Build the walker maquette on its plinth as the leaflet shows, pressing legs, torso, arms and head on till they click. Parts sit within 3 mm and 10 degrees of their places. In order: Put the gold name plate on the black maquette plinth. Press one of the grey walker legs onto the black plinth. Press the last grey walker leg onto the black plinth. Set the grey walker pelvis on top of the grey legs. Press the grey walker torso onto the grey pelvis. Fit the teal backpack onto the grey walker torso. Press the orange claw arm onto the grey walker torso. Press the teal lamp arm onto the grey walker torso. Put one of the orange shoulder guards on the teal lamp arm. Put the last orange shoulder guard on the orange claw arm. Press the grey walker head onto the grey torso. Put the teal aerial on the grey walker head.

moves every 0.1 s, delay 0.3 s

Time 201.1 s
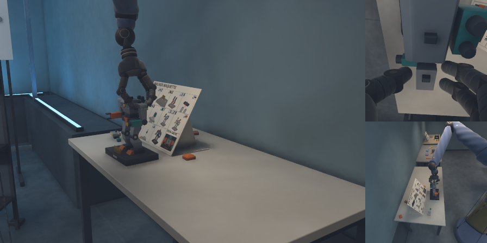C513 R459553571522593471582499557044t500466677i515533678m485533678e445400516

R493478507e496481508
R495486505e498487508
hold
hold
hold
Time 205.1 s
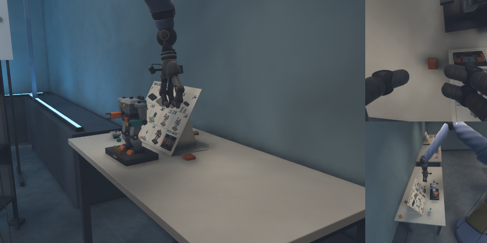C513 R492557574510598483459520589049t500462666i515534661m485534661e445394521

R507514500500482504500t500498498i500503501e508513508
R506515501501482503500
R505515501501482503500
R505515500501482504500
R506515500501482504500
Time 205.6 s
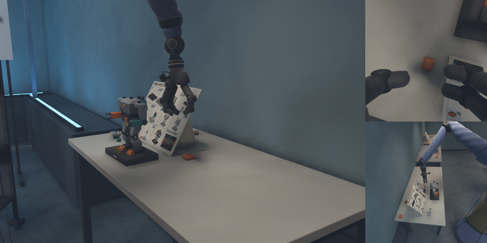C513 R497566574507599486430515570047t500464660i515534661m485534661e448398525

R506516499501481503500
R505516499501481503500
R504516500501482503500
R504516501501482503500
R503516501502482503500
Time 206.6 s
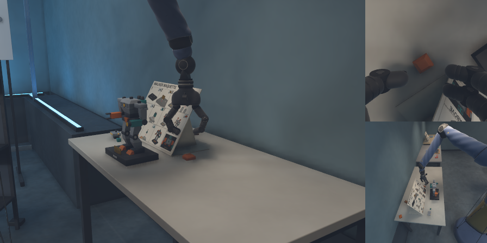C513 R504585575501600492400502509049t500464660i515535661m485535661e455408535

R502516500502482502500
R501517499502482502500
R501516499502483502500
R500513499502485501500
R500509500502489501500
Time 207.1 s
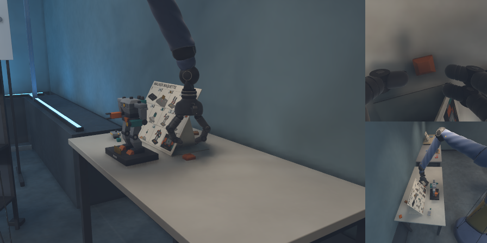C513 R505595576498600495403497474049t500464660i515535661m485535661e457414540

R500505500501493500500
R499502500501495500500
R499501500500496500500
R499500500500498500500
hold
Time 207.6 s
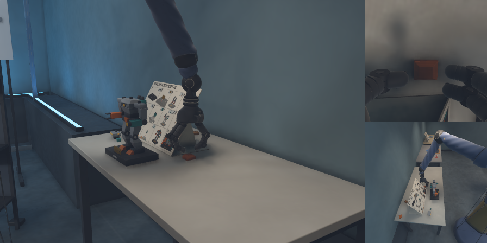C513 R506601576497600497411496454049t500464660i515535661m485535661e459419543

R499499499
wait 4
R499497499
hold
hold
hold
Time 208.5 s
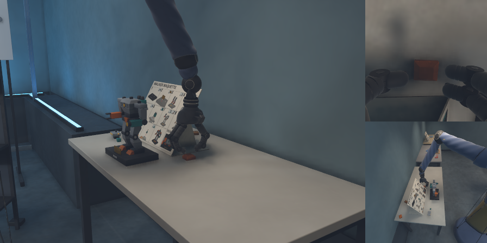C513 R506602576496600498413496452049t500464660i515535661m485535661e459420543

R499509500
R499518501
R499519501501499500500
R500512500
R499506500
hold
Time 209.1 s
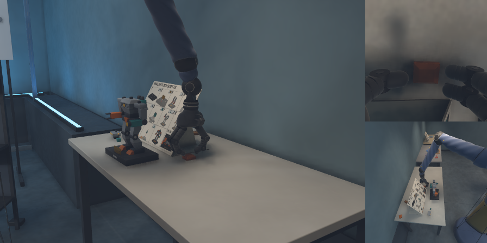C513 R506606576496600498413496452049t500464660i515535661m485535661e460424545

hold
R497500498t500499501
R497501497t500504499i500496499m500496499
Rt500505499i500495499m500495499
hold
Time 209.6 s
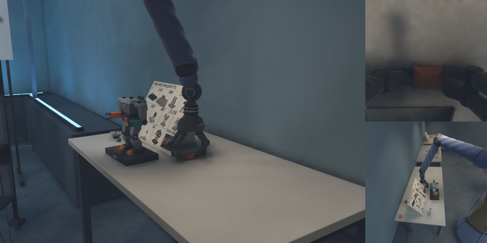C513 R506609577497600499413496451049t500464660i515535661m485535661e461426546

Rt500504500i500495499m500495499
Rt500506501i500494500m500495500
Rt500501501i500498500m500495500
Rt500502499i500499499m500499499
Rt500504498i500497498m500497498
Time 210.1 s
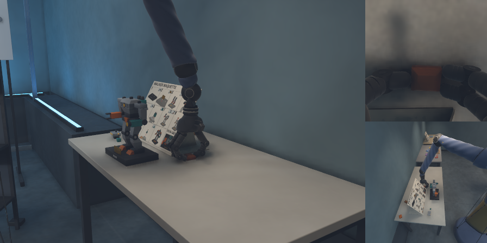C513 R506610576497600499413497451041t500468658i515531660m485531660e461426546

Rt500507497i500495497m500496497
Rt500506498i500495498
hold
Rt500506499
hold
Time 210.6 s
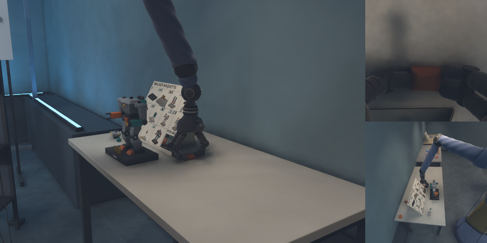C513 R506610576497600499413496451038t500469658i515529660m485529660e461426546

R498498499
R497496499
R497492499e500503498
R499488499e499500495
R499486499e499498496
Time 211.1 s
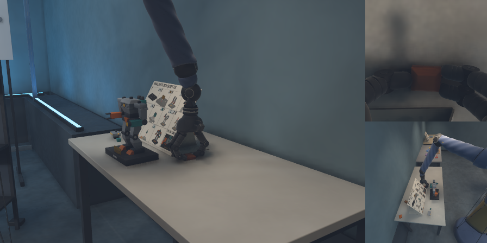C513 R506610576497600499413496451037t500470658i515529660m485529659e461426545

R499487500e500499500
R499490499
hold
hold
hold
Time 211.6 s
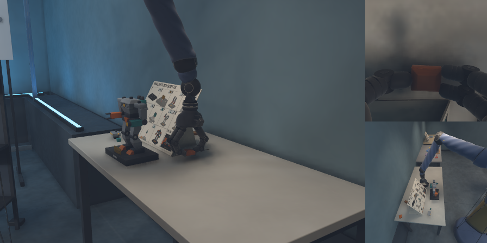C513 R505605576497600498413496451037t500470658i515529660m485530659e460423543

hold
R496484498
R494469497
R493456495500499500500
R491450494500498500500
R489447494501498500500
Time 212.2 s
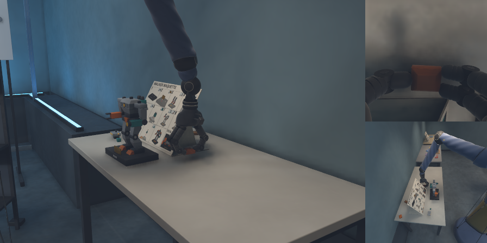C513 R505602576496600498413496451037t500470658i515529660m485530659e459420542

R487449495
R484450494500498501500e483465486
R482449494500498501500
R480448494
R476451494501499501500
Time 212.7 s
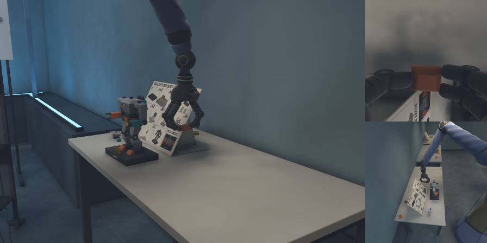C513 R500577573498600499414497449037t500470658i515529660m485530659e451398535

R468459496501498501500
R460469499500498501500
R453480502500498501500
R449487503
R450492503501498500500e490491490
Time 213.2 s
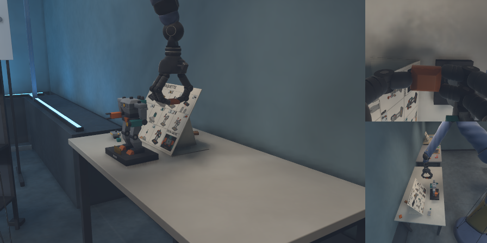C513 R488552571498600500416498446037t500470658i515529660m485530659e438375527

R455497501e494496491
R469504499e501503496
R482510498500499501500e507509501
R493507499e507509502
R498502500500500501500
